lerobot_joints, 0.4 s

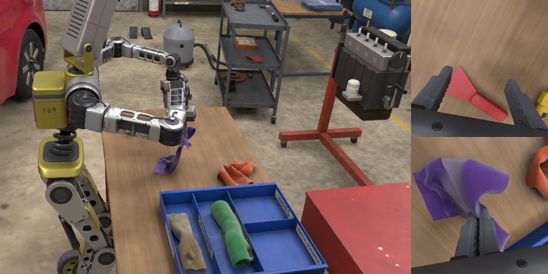R joints 83 22 -82 102 75 -95 9, 440 -41 180, 17 -1 -98, 92 -36 16, 3. L joints 83 63 -86 98 93 -80 -41, 458 294 153, 4 -17 -99, -97 -26 0, 70. Torso joints 434. Base. Camera 67 -1705 1130, 24 84 -49, 97 -23 7
{"right_j1.pos": 82.6, "right_j2.pos": 22.3, "right_j3.pos": -81.9, "right_j4.pos": 102.3, "right_j5.pos": 74.5, "right_j6.pos": -95.0, "right_j7.pos": 9.1, "right_grip.pos": 3, "left_j1.pos": 83.0, "left_j2.pos": 62.8, "left_j3.pos": -86.4, "left_j4.pos": 97.8, "left_j5.pos": 93.2, "left_j6.pos": -80.5, "left_j7.pos": -40.8, "left_grip.pos": 63, "t1.pos": 433.8, "forward.pos": 0.0, "left.pos": 0.0, "turn_left.pos": 0.0}

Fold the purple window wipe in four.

{"right_j1.pos": 88.4, "right_j2.pos": 23.9, "right_j3.pos": -78.7, "right_j4.pos": 106.4, "right_j5.pos": 76.9, "right_j6.pos": -98.6, "right_j7.pos": 1.2, "right_grip.pos": 0, "left_j1.pos": 83.0, "left_j2.pos": 62.8, "left_j3.pos": -86.4, "left_j4.pos": 97.8, "left_j5.pos": 93.2, "left_j6.pos": -80.5, "left_j7.pos": -40.8, "left_grip.pos": 63, "t1.pos": 433.8, "forward.pos": -0.2, "left.pos": 0.0, "turn_left.pos": 0.0}
